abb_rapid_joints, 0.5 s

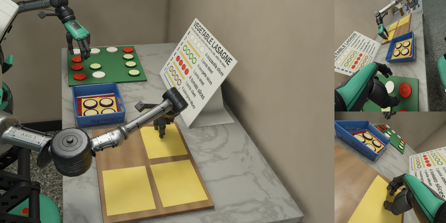R joints 95 39 -74 66 111 -78 -60, 624 -162 32, 0 0 -100, 10 100 0, 26, tips 15 27 125, 24 73 126, 6 61 125, -10 40 66, -22 39 60. L joints 104 100 -72 125 119 -72 -29, 399 302 123, 1 -1 -100, -57 82 -1, 61, tips 15 -8 124, 24 -85 125, 6 -85 125, -10 -40 66, -21 -40 59. Torso joints 159. Base. Camera 317 -1045 771, 28 77 -57, 95 -30 6
T_ROB_R: MoveAbsJ [95.3,38.8,-73.7,65.9,111.3,-77.8,-60.2], vmax, fine, tool0;
T_ROB_R: g_MoveTo 25.7;
T_ROB_R: Set_thumb [14.7,26.5,124.5];
T_ROB_R: Set_index [23.8,73.0,126.1];
T_ROB_R: Set_middle [6.1,61.4,125.2];
T_ROB_R: Set_ring [-9.7,40.1,66.3];
T_ROB_R: Set_little [-21.6,38.9,59.9];
T_ROB_L: MoveAbsJ [104.3,99.7,-72.3,125.0,118.7,-71.7,-29.1], vmax, fine, tool0;
T_ROB_L: g_MoveTo 61.4;
T_ROB_L: Set_thumb [14.9,-8.5,124.4];
T_ROB_L: Set_index [23.8,-85.0,125.2];
T_ROB_L: Set_middle [6.2,-84.8,124.9];
T_ROB_L: Set_ring [-9.9,-40.4,66.2];
T_ROB_L: Set_little [-21.0,-39.6,59.0];
Set_torso [159.4];
Set_base [0.0,0.0,0.0];

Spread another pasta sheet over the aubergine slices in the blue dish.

T_ROB_R: MoveAbsJ [95.1,38.7,-73.8,65.8,111.2,-77.8,-60.4], vmax, fine, tool0;
T_ROB_R: g_MoveTo 12.9;
T_ROB_R: Set_thumb [14.8,33.3,124.0];
T_ROB_R: Set_index [23.8,70.9,125.9];
T_ROB_R: Set_middle [6.1,51.7,125.3];
T_ROB_R: Set_ring [-9.7,40.0,66.4];
T_ROB_R: Set_little [-21.4,38.8,60.1];
T_ROB_L: MoveAbsJ [104.3,99.6,-72.3,124.9,118.7,-71.8,-29.0], vmax, fine, tool0;
T_ROB_L: g_MoveTo 61.6;
T_ROB_L: Set_thumb [15.0,-7.9,124.4];
T_ROB_L: Set_index [23.8,-84.6,125.2];
T_ROB_L: Set_middle [6.2,-85.0,125.0];
T_ROB_L: Set_ring [-9.9,-40.5,66.3];
T_ROB_L: Set_little [-21.5,-39.5,58.3];
Set_base [0.0,-0.1,0.0];
